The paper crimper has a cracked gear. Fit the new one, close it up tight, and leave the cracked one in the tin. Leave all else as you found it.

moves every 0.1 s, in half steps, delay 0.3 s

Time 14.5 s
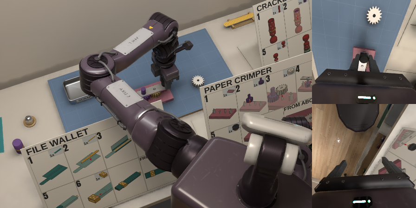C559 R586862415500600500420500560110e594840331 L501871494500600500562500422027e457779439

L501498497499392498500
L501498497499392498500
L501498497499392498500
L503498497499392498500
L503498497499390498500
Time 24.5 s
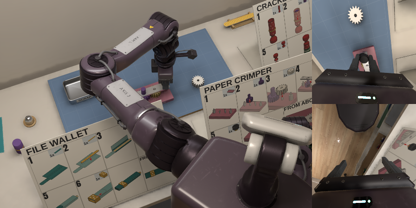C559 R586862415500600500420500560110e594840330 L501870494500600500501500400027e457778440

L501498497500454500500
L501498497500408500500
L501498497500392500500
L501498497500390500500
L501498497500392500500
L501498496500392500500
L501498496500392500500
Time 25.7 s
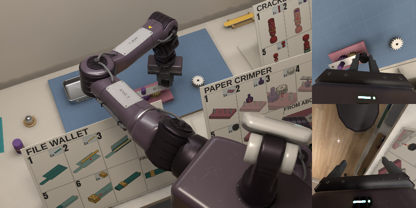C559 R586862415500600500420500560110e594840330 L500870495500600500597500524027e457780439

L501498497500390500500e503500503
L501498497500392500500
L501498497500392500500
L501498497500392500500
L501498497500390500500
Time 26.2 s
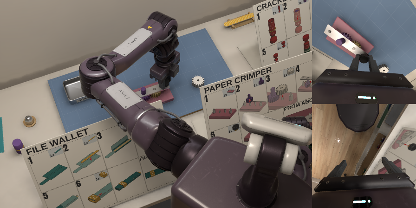C559 R586862415500600500420500560110e594840331 L500870494500600500537500593027e457780439

L501498497500390500500
L503498497500392500500
L503498497502392499500
L503498497502390499500
L501498497500396500515
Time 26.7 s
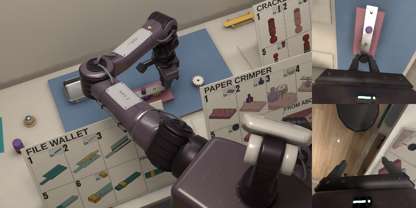C559 R586862415500600500420500560110e594840331 L500870494500600500439500579027e457782439

L501498497500428500509
L502498499502470499500
L502496499502532499500
L499496498500584500500
L499498496500604500500
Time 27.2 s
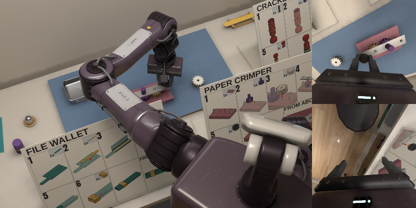C559 R586862415500600500420500560110e594840331 L501870494500600500400500506040e457783438

L501498496500608500500
L501496496501610502500
L501498496501608502500
L499498498500608500500
L499498498500608500500
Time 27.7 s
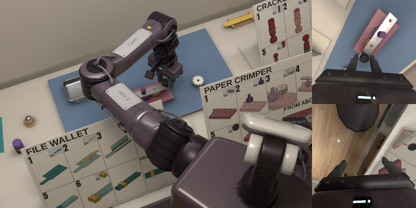C559 R586862415500600500420500560110e594840331 L501870494500600500437500578036e457782439

L499498498500608500500
L501498497502608499500
L501498497502608499500
L499498496500610500500e506492504
L499498498500608500500
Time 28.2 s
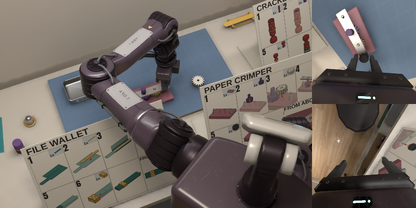C559 R586862415500600500420500560110e594840331 L501870494500600500545500589036e457781439

L501498497500608500500
L501498496500610500500
L499498498502610499500
L499498498502608499500
L499498496501608502500
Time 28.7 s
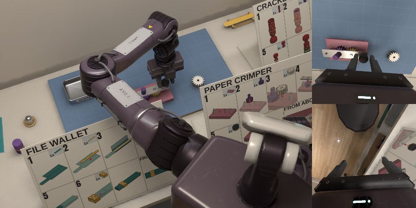C559 R586862415500600500420500560110e594839330 L501870494500600499599500516036e457779439

L501496496500608500500
L501496496500608500500
L499498498500608500500
L501498497500604500485
L501498496500572500500
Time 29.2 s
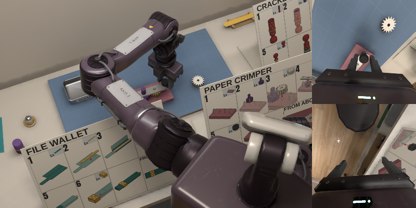C559 R586862415500600500420500560110e594839330 L501870494500600500556500417036e457778439

L499496496502530499500
L499496498502470499500
L501498497500416500500
L501500497500394500500
L501500497500392500500
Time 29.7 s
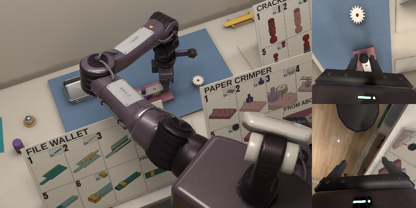C559 R586862415500600500420500560110e594839330 L501870494500600500509500400033e457778439

L501498497500392500500
L501498497500390500500
L501500497499390498500
L501500497499392498500
L501500497500392500500
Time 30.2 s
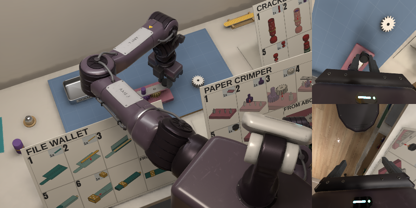C559 R586862415500600500420500560110e594839330 L500870494500600500593500463027e457779439

L503500497500392500500
L501500497501390497500e501500502
L501500497501390497500e501498502
L501500497500392500500
L501500497500392500500
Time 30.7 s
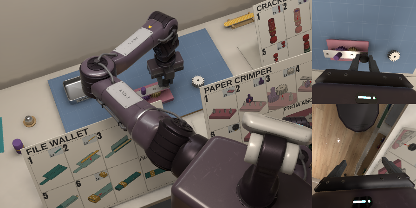C559 R586862415500600500420500560110e594839330 L500870494500600500585500553027e457780439

L501500497502392499500
L501500497502390499500
L501500497502392499500
L501500497502392499500
L501500497502392499500
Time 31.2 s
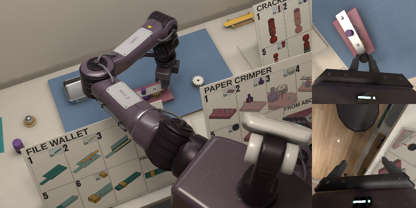C559 R586862415500600500420500560110e594839330 L500870494500600500497500600027e457781439

L501500497502392499500
L501500497500390500500
L501500497500396500514
L501500497502428499509
L501500497500462500500
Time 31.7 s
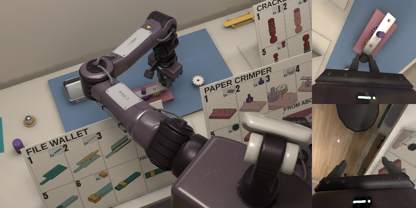C559 R586862415500600500420500560110e594839330 L500870494500600500412500548027e457783438

L501500497500484500500
hold
L499498498
hold
L499496496
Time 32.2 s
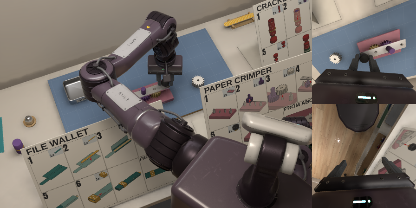C559 R586862415500600500420500560110e594839330 L501870494500600500400500502036e457783438

hold
hold
hold
L501498497500546500500
L501498497500594500500
L499498496502608499500
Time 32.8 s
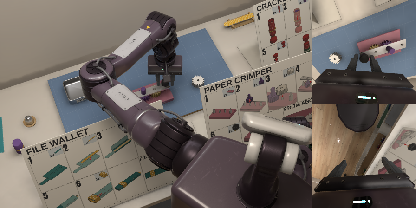C559 R586862415500600500420500560110e594839330 L500870494500600500400500507036e457783438

L499498496503608501500
L501496497501608502500
L501496497500608500500
L501498497500610500500
L501498496500610500500
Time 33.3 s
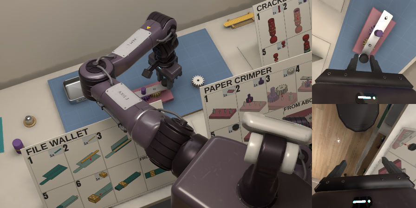C559 R586862415500600500420500560110e594839330 L500870494500600500445500584036e457782438

L501498497500608500500e504492505
L499498498502608499500
L501496497502608499500
L499498496501608502500
L499498498501608502500
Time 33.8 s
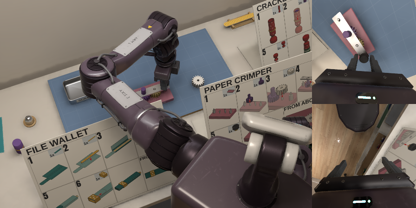C559 R586862415500600500420500560110e594839330 L501870494501600500554500584036e457780439

L501500497500610500500
L501498497500610500500
L499496498500608500500
L499498496500608500500
L499498496500608500500
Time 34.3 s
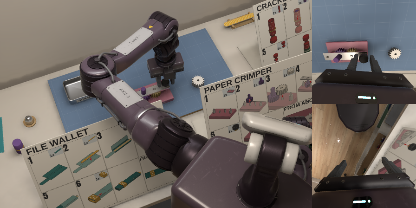C559 R586862415500600500420500560110e594839330 L501870495500600500600500495036e457779439

L501496497502608499500
L501498497500608500500
L499498496500608500500
L499498498500604500485
L499498498500572500500
